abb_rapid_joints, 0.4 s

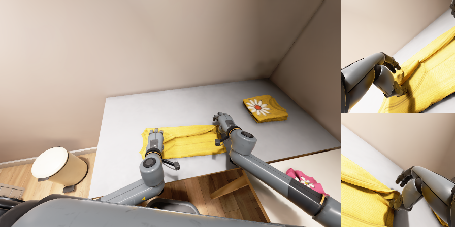R joints 4 56 -45 111 -21 -35 78, 546 -205 814, 38 6 -92, 91 14 39, 52, tips 17 13 123, 27 81 125, 6 81 125, -16 81 121. L joints -10 33 -57 120 -50 -70 82, 412 94 816, 39 6 -92, -91 -15 -39, 51, tips 17 -13 124, 27 -81 125, 6 -81 125, -16 -81 121. Torso joints 658. Base. Camera 126 8 1407, 62 7 -78, 11 -99 0
T_ROB_R: MoveAbsJ [3.9,56.4,-44.7,110.8,-20.8,-34.9,77.9], vmax, fine, tool0;
T_ROB_R: g_MoveTo 51.5;
T_ROB_R: Set_thumb [17.0,12.8,123.5];
T_ROB_R: Set_index [26.6,80.6,124.6];
T_ROB_R: Set_middle [5.6,81.0,124.6];
T_ROB_R: Set_ring [-15.6,80.9,120.9];
T_ROB_L: MoveAbsJ [-9.7,32.9,-57.2,120.4,-49.9,-70.1,81.7], vmax, fine, tool0;
T_ROB_L: g_MoveTo 51.2;
T_ROB_L: Set_thumb [17.1,-13.1,123.5];
T_ROB_L: Set_index [26.6,-80.7,124.6];
T_ROB_L: Set_middle [5.6,-80.9,124.6];
T_ROB_L: Set_ring [-15.6,-80.9,120.9];
Set_torso [658.4];
Set_base [0.0,0.0,0.0];

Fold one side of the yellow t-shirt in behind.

T_ROB_R: MoveAbsJ [10.6,60.4,-49.2,113.7,-7.1,-40.4,72.7], vmax, fine, tool0;
T_ROB_R: g_MoveTo 52.1;
T_ROB_R: Set_thumb [17.0,12.3,123.5];
T_ROB_R: Set_index [26.5,81.3,124.6];
T_ROB_R: Set_middle [5.6,81.1,124.5];
T_ROB_R: Set_ring [-15.5,80.3,120.9];
T_ROB_L: MoveAbsJ [-6.9,27.9,-54.4,121.1,-40.6,-75.7,74.4], vmax, fine, tool0;
T_ROB_L: g_MoveTo 51.5;
T_ROB_L: Set_thumb [17.1,-12.8,123.5];
T_ROB_L: Set_index [26.5,-80.8,124.5];
T_ROB_L: Set_middle [5.6,-81.0,124.5];
T_ROB_L: Set_ring [-15.6,-81.2,121.0];
